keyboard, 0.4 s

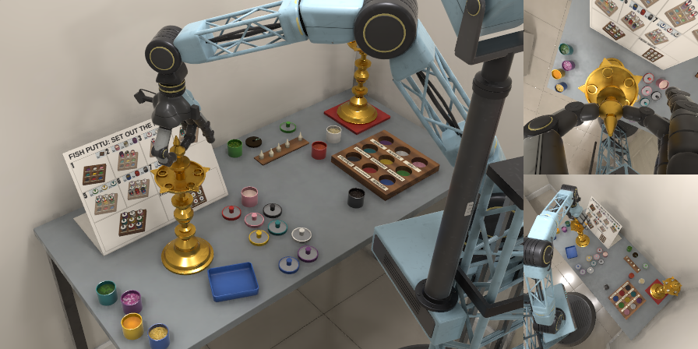R -196 934 1234, 0 100 -1, 46 1 89, 32, tips 0 -29 157, 30 100 175, 0 27 159, -30 99 175. Base. Camera 1284, 0 63 78, 100 0 0

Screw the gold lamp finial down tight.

> e22 thumb 0 -6 2 middle 0 9 3
